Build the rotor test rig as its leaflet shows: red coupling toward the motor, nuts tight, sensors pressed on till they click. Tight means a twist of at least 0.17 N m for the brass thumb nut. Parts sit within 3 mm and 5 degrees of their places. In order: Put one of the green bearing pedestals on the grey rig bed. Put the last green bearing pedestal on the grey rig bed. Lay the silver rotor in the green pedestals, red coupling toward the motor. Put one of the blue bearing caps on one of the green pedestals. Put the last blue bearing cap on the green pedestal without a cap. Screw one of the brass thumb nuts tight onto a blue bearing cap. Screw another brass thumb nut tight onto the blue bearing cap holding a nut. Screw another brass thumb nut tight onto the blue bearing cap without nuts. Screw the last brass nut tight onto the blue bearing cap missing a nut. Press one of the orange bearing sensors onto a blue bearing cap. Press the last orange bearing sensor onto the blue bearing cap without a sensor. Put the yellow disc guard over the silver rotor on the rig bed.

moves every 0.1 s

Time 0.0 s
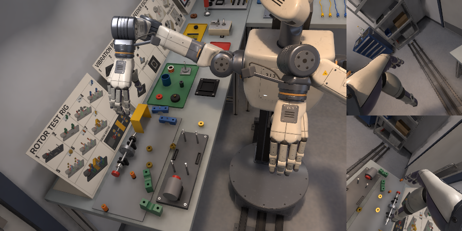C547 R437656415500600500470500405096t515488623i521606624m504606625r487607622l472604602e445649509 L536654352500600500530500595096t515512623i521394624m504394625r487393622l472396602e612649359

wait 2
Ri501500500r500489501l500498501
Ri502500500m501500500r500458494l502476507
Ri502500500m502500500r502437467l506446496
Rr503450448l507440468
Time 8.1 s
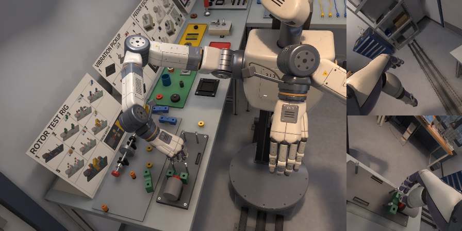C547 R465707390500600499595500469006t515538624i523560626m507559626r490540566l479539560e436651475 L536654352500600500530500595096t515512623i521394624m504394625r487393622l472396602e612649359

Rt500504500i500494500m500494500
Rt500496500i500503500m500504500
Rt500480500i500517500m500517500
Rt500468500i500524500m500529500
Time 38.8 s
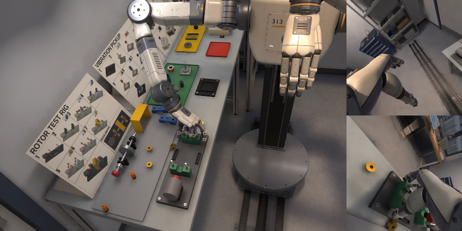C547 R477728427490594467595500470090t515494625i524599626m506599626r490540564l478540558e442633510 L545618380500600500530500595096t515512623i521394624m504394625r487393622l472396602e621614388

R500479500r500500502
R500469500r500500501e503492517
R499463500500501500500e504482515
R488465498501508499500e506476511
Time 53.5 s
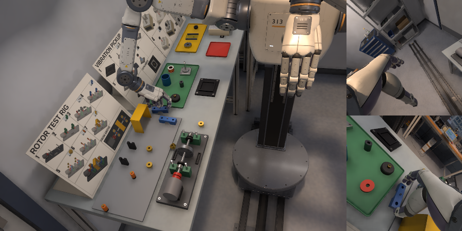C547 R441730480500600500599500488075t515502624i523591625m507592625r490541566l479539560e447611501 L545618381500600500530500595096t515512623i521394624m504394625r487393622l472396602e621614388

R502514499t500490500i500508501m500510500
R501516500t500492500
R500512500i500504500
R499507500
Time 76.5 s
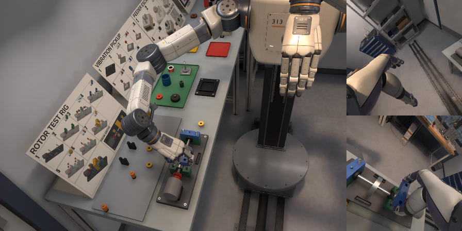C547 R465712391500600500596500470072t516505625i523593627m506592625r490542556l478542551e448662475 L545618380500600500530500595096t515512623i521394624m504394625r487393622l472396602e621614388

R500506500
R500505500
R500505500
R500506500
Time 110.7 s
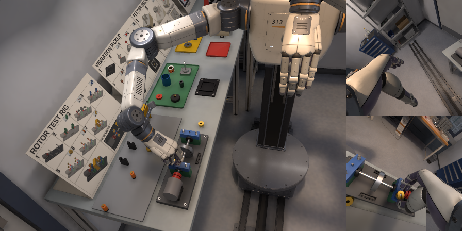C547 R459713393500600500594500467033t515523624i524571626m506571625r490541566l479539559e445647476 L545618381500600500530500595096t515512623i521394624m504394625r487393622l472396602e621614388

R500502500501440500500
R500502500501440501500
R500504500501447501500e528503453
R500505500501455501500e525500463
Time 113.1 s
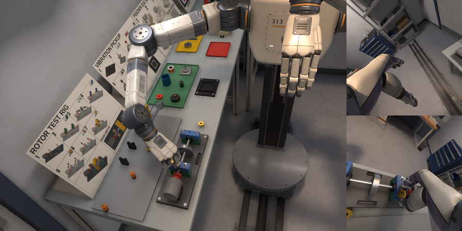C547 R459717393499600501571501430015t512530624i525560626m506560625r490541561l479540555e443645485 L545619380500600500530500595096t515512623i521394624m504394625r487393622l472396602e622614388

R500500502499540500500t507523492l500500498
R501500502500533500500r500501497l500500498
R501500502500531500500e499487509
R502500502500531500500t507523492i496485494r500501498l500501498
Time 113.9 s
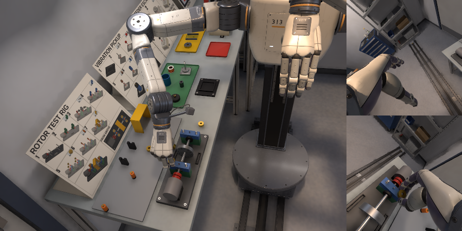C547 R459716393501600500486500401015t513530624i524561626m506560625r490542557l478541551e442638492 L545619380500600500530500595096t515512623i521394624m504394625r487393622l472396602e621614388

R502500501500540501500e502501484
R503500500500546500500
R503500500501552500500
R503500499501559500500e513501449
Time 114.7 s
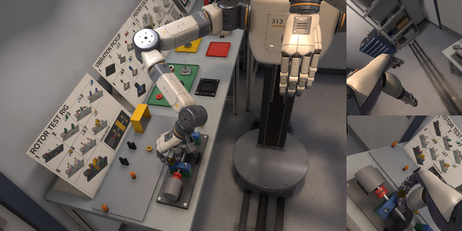C547 R459716394500600499400500507015t515530624i524561626m506559625r490543556l478542551e450641463 L545618381500600500530500595096t515512623i521394624m504394625r487393622l472396602e621613388

R502500498501557500500
R501500498501549500500
R501500498501532500500
R501500498501515500500
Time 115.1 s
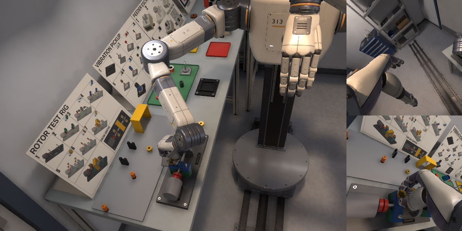C547 R459717394500600500426500567015t514530624i524561626m506559625r490543556l478542551e457646452 L545618381500600500530500595096t515512623i521394624m504394625r487393622l472396602e621613388

hold
R500500498500500500500
hold
R500499498t504515496i498489497m500494498
R500498498500498500500t501503499i500497499m500499499
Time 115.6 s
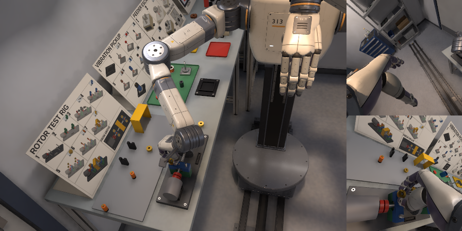C547 R459716394500600500428500569015t514530624i524561626m506559625r490543556l478542551e457646452 L545618381500600500530500595096t515512623i521394624m504394625r487393622l472396602e621613388

R500496498500494500500t500498500i500501500m500501500
R500494498500485500500t500497500i500503500m500503500
R500492499500473500500t500494500i500508500m500507500r500499501l500500501e491487512
R500494500500458500500t500493500i500510499m500510499r500498503l500499504e486485521
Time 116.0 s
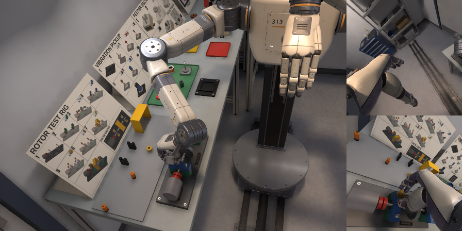C547 R459714393500600500412500548026t514525624i525567626m506565625r490542557l478542551e455644454 L545619380500600500530500595096t515512623i521394624m504394625r487393622l472396602e621614388

R500496501500447500500t501496500i499507499m500509500r500499503l501497504e481485532
R500498501500442500500t501499500i499502499m500504500r500499506l501499504e479491539
R500500501500441500500r500499505
R500501500500441500500i500499500r500500504l500500502e481495548
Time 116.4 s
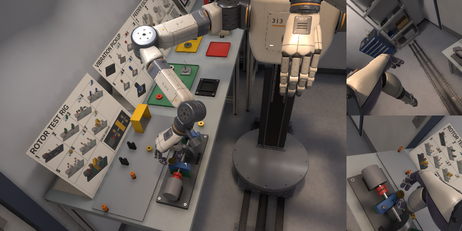C547 R459714393500600501405500470034t515522624i524571625m506571625r490541563l478540556e448639469 L545618381500600500530500595096t515512623i521394624m504394625r487393622l472396602e622613387

R500500500499441500500r500500502l500500502
R500499500499441500500m501499500r500500502
R500500501499444500500l500500502e491499544
R499500501499450500500e495494532
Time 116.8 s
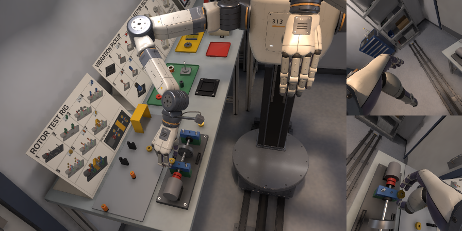C547 R460714394499600501454500411033t515522624i524571625m507571625r490541565l478540558e442639487 L545618381500600500530500595096t515512623i521394624m504394625r487393622l472396602e622613388

R499500500500456499500r500499501
R499500499500461499500l501500501
R498500499499465499500
R498499499499468500500l501499501
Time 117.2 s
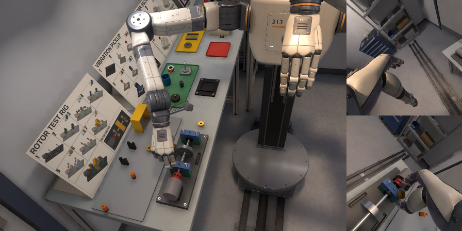C547 R459714393500600501506501400033t515522624i524571625m507570625r490540566l479540559e442637493 L545618380500600500530500595096t515512623i521394624m504394625r487393622l472396602e621614388

R498500500500469500500
R499500500500468500500e499515496
R499500500500465500500
R500501500500462500500
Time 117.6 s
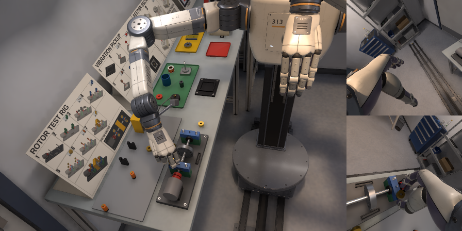C547 R459714394499600501549501413033t515522624i524571625m507570625r490540566l479539560e442641492 L545618381500600500530500595096t515512623i521394624m504394625r487393622l472396602e621614388

R501500499500458500500
R501500499500450500500
R500500499500443499500e512510452
R500500499500441499500
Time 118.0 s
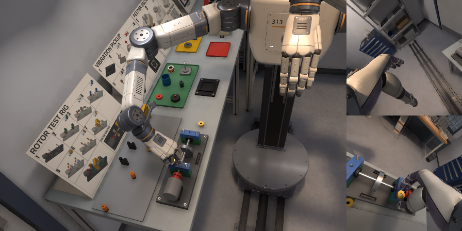C547 R459714393500600500593500464033t515522624i524571625m507570625r490540566l479539560e444646479 L545619381500600500530500595096t515512623i521394624m504394625r487393622l472396602e621614388

R501500499500440500500
R501502500500439501500e527503443
R500504501501443501500
R500505500501449501500
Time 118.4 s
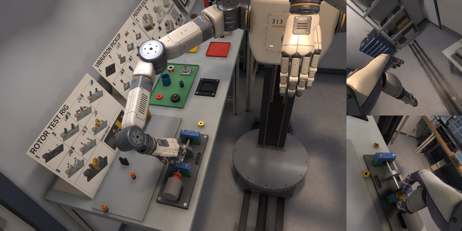C547 R459714393501600499591499542033t515522624i524571625m507570625r490540566l479539560e453648457 L545618380500600500530500595096t515512623i521394624m504394625r487393622l472396602e621613388

R500506500501461501500
R499503500501479502500
R498501501501493502500
hold
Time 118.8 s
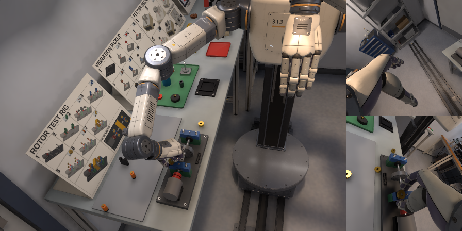C547 R459716393501600500576500565033t515522624i524571625m507570625r490540566l479539560e459649450 L545619380500600500530500595096t515512623i521394624m504394625r487393622l472396602e621613388

hold
R500501500t500503500i500497500m500497500
R500502499t500504500i500496500m500496500
R500503500500502500500t500504500i500496500m500495500
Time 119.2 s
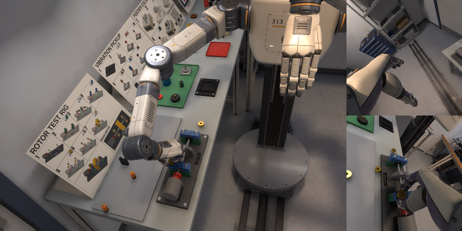C547 R459716393500600500576500564027t515525624i524568625m507567625r490540566l479539560e459649450 L545618380500600500530500595096t515512623i521394624m504394625r487393622l472396602e621613388

R500502500500504500500t500504500i500496500m500495500
R500501500500507500500t500503500i500496500m500495500
R500500500500511500500t500499500i500495500m500495500
R500500501500519500500t500498500i500495500m500495500e490497513
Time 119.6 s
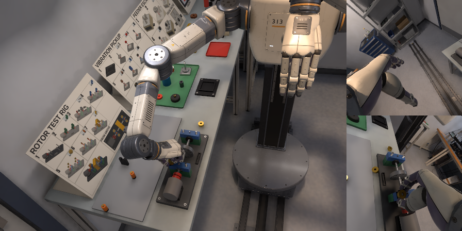C547 R459717393500600500584500555021t515526624i524562625m507562625r490540566l479539560e458650451 L545618380500600500530500595096t515512623i521394624m504394625r487393622l472396602e621613388

R500500500500528500500i500495500m499500500
R499499500499540500500i500495500
R499500500499549500500t500507499i499497499m500496498
R498500500499554500500t502521494i498491496m500489496r500501498l500500498e475494552
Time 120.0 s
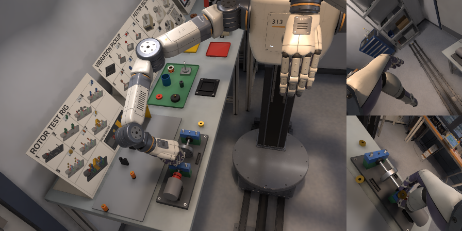C547 R459717394499600500600501501018t515527624i524560626m506561625r490540566l479539560e450649463 L545618381500600500530500595096t515512623i521394624m504394625r487393622l472396602e621614388

R499500499499555500500t503532488i497485494m499483493r500500497l501500497
R499499499499556500500t504534486i497483493m499482492r500500497
R499499500499554499500i496481492m499481491r500500497l501501497e486490549
R499499500499551499500t504533486i496483493r500500497
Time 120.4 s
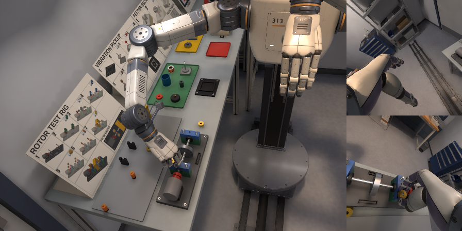C547 R459717393500600501573501432015t515530624i525559625m507560625r490540562l479539556e443646483 L545619380500600500530500595096t515512623i521394624m504394625r487393622l472396602e622613387

R499499501499545500500r500500497l500500498
R500499501499537500500r500500497l500500498
R500499501499531500500
R500500501500528500500m498480490r500501497l500501498
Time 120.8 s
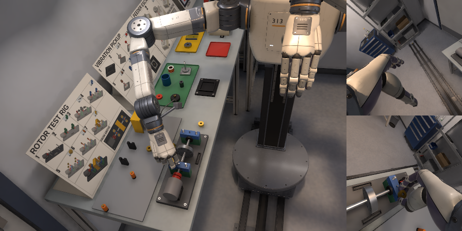C547 R459717393500600500531500405015t515530624i526559625m508560626r490540559l479540554e442642492 L545619380500600500530500595096t515512623i521394624m504394625r487393622l472396602e622613387

R500500501500527500500e500491504 Le500500501
R500500501500527500500
R501500502501527501500t507533485m496480489r500501499l500501499
R501500502501527501500
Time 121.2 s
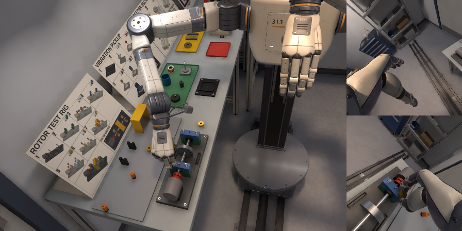C547 R459717393500600500495500400013t513531623i525558625m504560625r490541557l478541552e441640493 L545618380500600500530500595096t515512623i521394624m504394625r487393622l472396602e622613388

R500500501500527501500
R499499500500527500500t507531486m503481490r499501499l500501499
R499499500500527500500
R499499500500527500500e502500487
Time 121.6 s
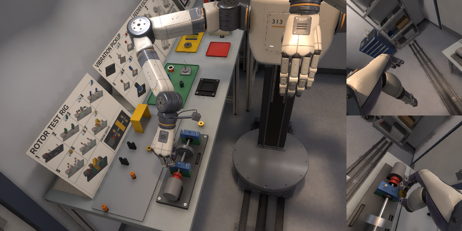C547 R459717393500600500459500409014t514531623i527558625m509561626r490542556l478542551e442641491 L545619380500600500530500595096t515512623i521394624m504394625r487393622l472396602e622613388

R501499500500527501500
R501499500501528501500
R501499500501526500500
R500499501500521499500
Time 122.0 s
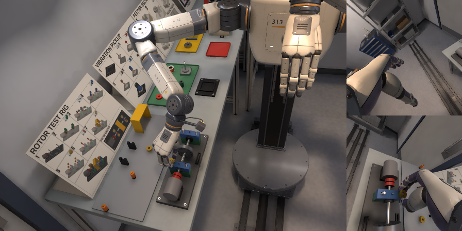C547 R459717393500600500430500429014t511531623i526558625m510562626r490542556l478542551e443641484 L545619380500600500530500595096t515512623i521394624m504394625r487393622l472396602e622613388

R500499501500514500500t512532486m495477488r500501499
R501499501500510500500
R502499501501509500500e502498490
R501500501501510500500t514533486
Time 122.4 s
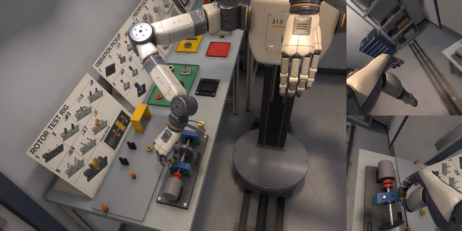C547 R459716393500600500420499440014t516531624i525557625m509562626r490543556l478542551e444642480 L545618380500600500530500595096t515512623i521394624m504394625r487393622l472396602e622613388

R501500501501511500500
R500500502500516500500t506532486m495476487
R500500502500521500500
R500500502500519500500e505499483
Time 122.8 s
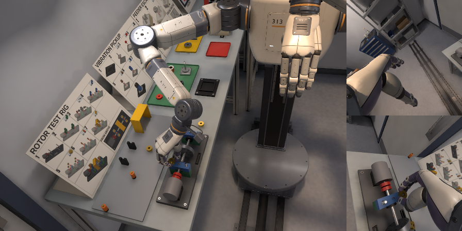C547 R459717393499600499409499459014t517531624i525556625m509562626r490543556l478542551e445642475 L545619380500600500530500595096t515512623i521394624m504394625r487393622l472396602e622613388

R500499501500498500500
R500499501i496487494m495475486
hold
hold
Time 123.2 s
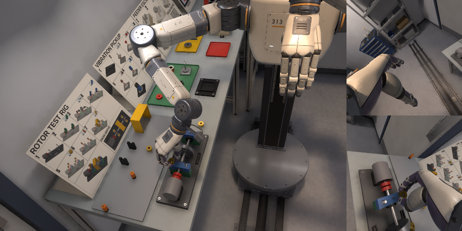C547 R459716393499600499411499454014t517530624i524557625m508562626r490543555l478542551e445642475 L545618381500600500530500595096t515512623i521394624m504394625r487393622l472396602e622613388

hold
Rt506528489i497489496m497479489
Rt503512496i499495498m498491496
Rt500499500i500501500m502500500
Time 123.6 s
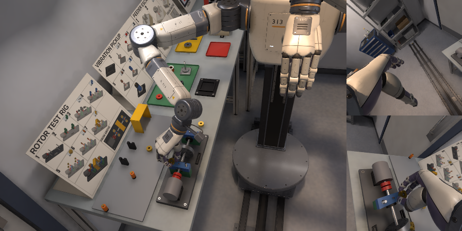C547 R459716393499600499411499454013t518530624i525558625m503560625r490543555l478542551e445642475 L545618380500600500530500595096t515512623i521394624m504394625r487393622l472396602e622613388

Rt500497500i500502499m506506501
Rt499495500i500503499m503506500
Rt498488500i501513500m502513499r500499504l501498502
Rt498490500i501516500m500511499l500499502
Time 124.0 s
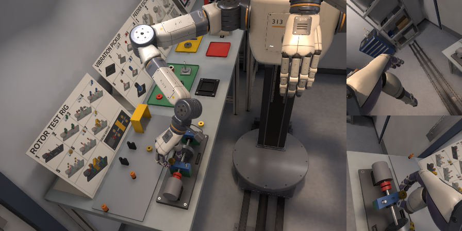C547 R459716393499600499411499454033t517521624i526567625m508571625r490542558l478541552e445642475 L545619380500600500530500595096t515512623i521394624m504394625r487393622l472396602e622613388

Rt498495501i498510501m499506500r500498507l500499504
Rt499500500r500499504l500499503
Rl501498504
R500499500r500500502l501499503
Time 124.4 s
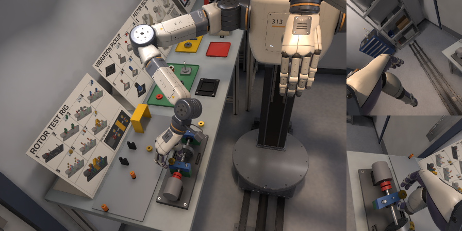C547 R459716393499600499411499454040t516519624i524574625m507574625r490541563l478539556e445642475 L545618381500600500530500595096t515512623i521394624m504394625r487393622l472396602e622613388

R498494502500497500500l501499504
R494488506500491500500r500500502l500500502
R486492513500480500500r500500502l500500502
R478504521500468500500
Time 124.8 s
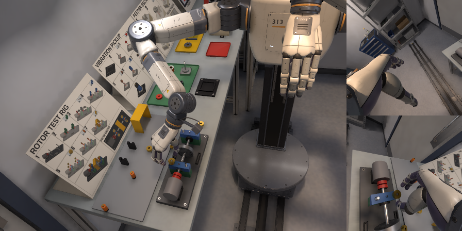C547 R456714396500600500421499439039t516520624i523574625m507574625r490541565l478539559e443641482 L545619380500600500530500595096t515512623i521394624m504394625r487393622l472396602e622613388

R473513527500461500500
R472515528500459500500
R475514525500462500500m500499500
R479512521500467500500
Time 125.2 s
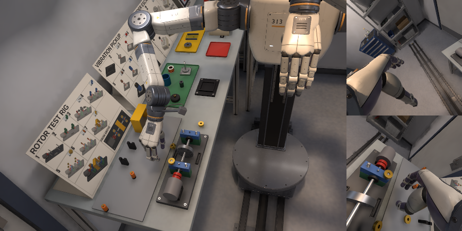C547 R446719406500600500464500407039t516520624i523574625m507574625r490541566l478539560e441642505 L545618381500600500530500595096t515512623i521394624m504394625r487393622l472396602e622613388

R481510518500471500500
R482509516500473500500
R482509516499474500500
R483509516500475500500
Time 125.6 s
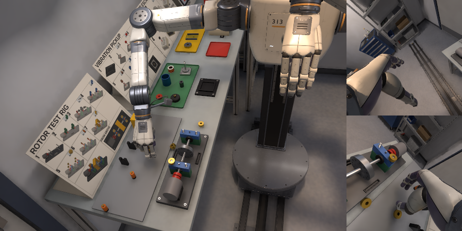C547 R438723413500600500500500400039t516520624i523574625m507573625r490541566l478539560e442643512 L545618380500600500530500595096t515512623i521394624m504394625r487393622l472396602e622613388

R483509516500476500500
R483509517500474500500
R482509517500472500500
R486508514500476500500
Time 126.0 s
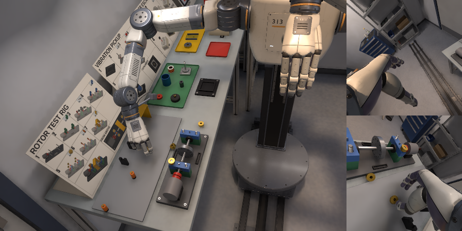C547 R431726420500600500535500406039t516520624i523574625m507573625r490541566l478539560e442644513 L545618381500600500530500595096t515512623i521394624m504394625r487393622l472396602e622613388

R491506509499483500500
R496503504500491500500
R498501502
hold
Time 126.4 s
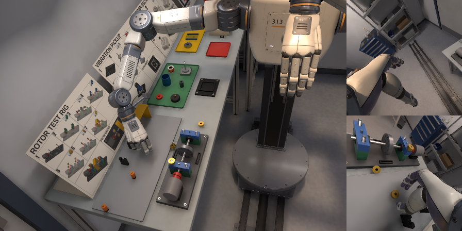C547 R430728422500600500545500411039t516520624i523574625m507573625r490541566l478539560e442645511 L545618380500600500530500595096t515512623i521394624m504394625r487393622l472396602e622613388

hold
hold
R504507503
R508513505
R507516505
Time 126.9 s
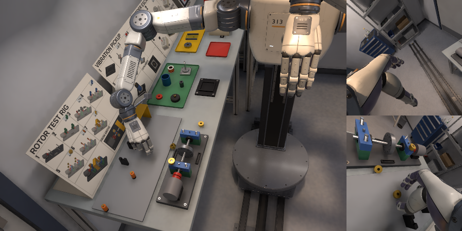C547 R431730423500600500545500411039t516520624i523574625m507573625r490541566l478539560e442645511 L545618380500600500530500595096t515512623i521394624m504394625r487393622l472396602e622613388

R503514502
R501509500
hold
hold
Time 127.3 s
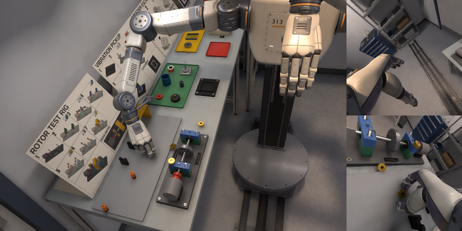C547 R432734423500600500545500411039t516520624i523574625m507573625r490541566l478539560e442646510 L545618380500600500530500595096t515512623i521394624m504394625r487393622l472396602e622613388

R500500500
hold
Rt499504501i500495500m500495500
hold
Rt500504500i500495500m500495500
Rt500506500i500495500m500495500
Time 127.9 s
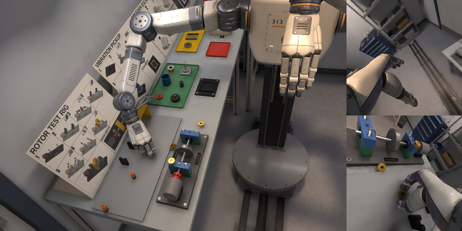C547 R432734423500600500545500411030t515523625i523569626m507568625r490541566l478539560e442646510 L545618380500600500530500595096t515512623i521394624m504394625r487393622l472396602e622613388

Rt500506500i500495500m500495500
Ri500494500m500495500
Rt500505500i500494500m500495500
Rt500501500i500494500m500495500
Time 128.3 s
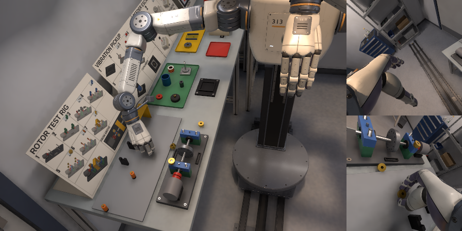C547 R432734423500600500545500411020t515528625i524563626m507563626r490541566l478539560e442646510 L545618380500600500530500595096t515512623i521394624m504394625r487393622l472396602e622613388

Rt500505499i500498499m500498499
R500499500t501512497i499496498m499496498r500500498l501500498
R500494500t502519494i499494497m499494497r500500497
R500483500t502519494i499492498m499493497l501500497
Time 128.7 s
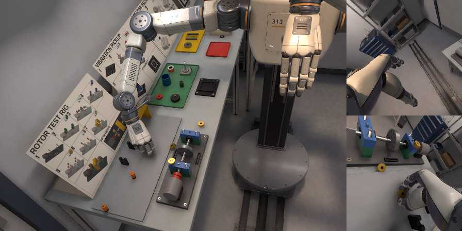C547 R432733423500600500545500411017t515530625i524562625m506562625r490541564l479539558e442646510 L545619380500600500530500595096t515512623i521394624m504394625r487393622l472396602e622613388

R501473499499498500500i499490497m500491496r500500497
R504465497500495500500r500500497l501500497
R511466491500486500500t501517495
R521472482500473500500i498490497r500500497l500500498
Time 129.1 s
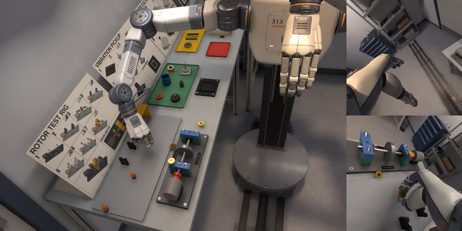C547 R434721422500600500552500415016t515530624i525562626m507562625r490540561l479539555e442644513 L545618381500600500530500595096t515512623i521394624m504394625r487393622l472396602e622613388

R529481475500462500500l500500498e496497457
R533487471501458500500
R533489470501457500500r500501498l500501498
R534491472501457499500
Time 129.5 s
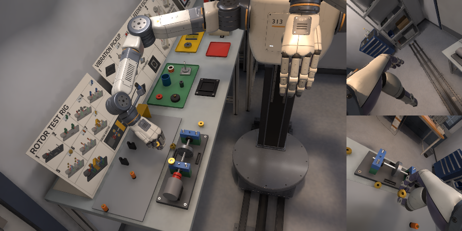C547 R446715411499600500589500455017t515530624i524562626m507562625r490541558l479539553e441643494 L545619380500600500530500595096t515512623i521394624m504394625r487393622l472396602e622613388

R534490472500457499500
R533490472500458500500r500501499l500501499e516498439
R533490472500458501500e521495439
R533489472500457501500e525496439
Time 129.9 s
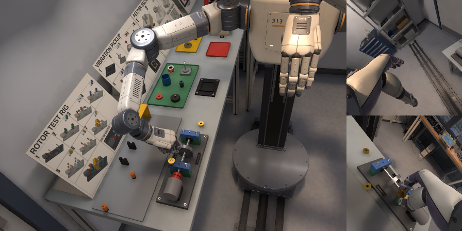C547 R459710400500600500599500513017t515530624i524562626m507562625r490542557l478541552e447643470 L545618381500600500530500595096t515512623i521394624m504394625r487393622l472396602e622613387

R533491473500459500500r499501499l500501499e529499443 Le499503501
R529492475500463500500e531498449
R522496481500471500500e526499463
R513508491501484500500e517505478
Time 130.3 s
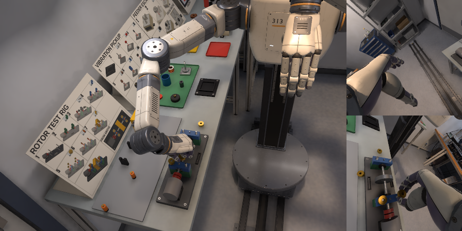C547 R471707390501600499580500560017t515530624i524562626m507562625r489543556l478542551e458642450 L545618380500600500530500595096t515512623i521394624m504394625r487393622l472396602e622613387

R505512497501494500500
hold
R499502500
R500500500499500501500
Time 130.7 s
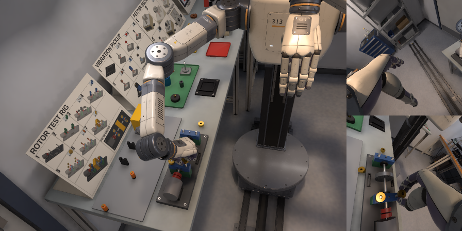C547 R472710389501600500576499565017t515530624i524562626m507562625r489543556l478542551e461644447 L545618380500600500530500595096t515512623i521394624m504394625r487393622l472396602e622613388

hold
R500500500500500500500
R500500500
hold
